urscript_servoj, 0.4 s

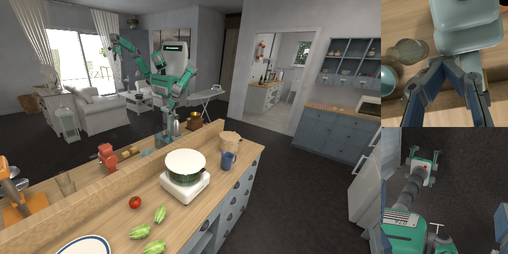R joints 157 8 35 54 -20 -110 24, 471 -204 673, 0 0 -100, 0 -100 0, 116. L joints 151 43 -9 75 -14 -75 64, 474 589 321, 0 -34 -94, -100 1 0, 0. Torso joints 481. Base. Camera 1358 1534 804, -70 -57 -44, -65 76 3
servoj([2.7468, 0.1365, 0.6084, 0.9362, -0.3500, -1.9220, 0.4123]) # right
rq_move(0) # right
servoj([2.6315, 0.7524, -0.1650, 1.3057, -0.2468, -1.3006, 1.1162]) # left
rq_move(255) # left
set_torso([0.481])
set_base([0.000, 0.000, 0.0000])

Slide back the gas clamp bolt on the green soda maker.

servoj([2.7476, 0.1335, 0.6095, 0.9354, -0.3486, -1.9229, 0.4146]) # right
servoj([2.5704, 0.8841, -0.1532, 1.0803, -0.2006, -1.5167, 0.9830]) # left
set_base([0.000, 0.000, -0.0004])
